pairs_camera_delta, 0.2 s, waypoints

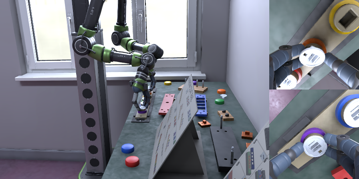R 37 89 1439, 8 95 29, 70 -26 66, 29, tips 0 -23 145, 12 23 147, -12 23 146. L 80 -5 1718, 7 94 33, -89 21 -40, 28, tips 0 23 146, 12 -22 146, -12 -22 147. Base. Camera 557, -5 -95 -29

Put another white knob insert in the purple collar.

R: position x=+0 y=+1 z=+0 rotation rx=+0.0 ry=+0.5 rz=+0.6 grip=-15 thumb thumb_x=+0 thumb_y=+6 thumb_z=-2 index index_x=+0 index_y=-4 index_z=-1 middle middle_x=+0 middle_y=-5 middle_z=-2 | L: position x=+4 y=+1 z=-3 grip=+1 thumb thumb_x=+0 thumb_y=+1 thumb_z=-1 index index_x=+0 index_y=+0 index_z=+0 middle middle_x=+0 middle_y=+0 middle_z=+0 | base forward=+0 left=-1 turn_left=+0.0
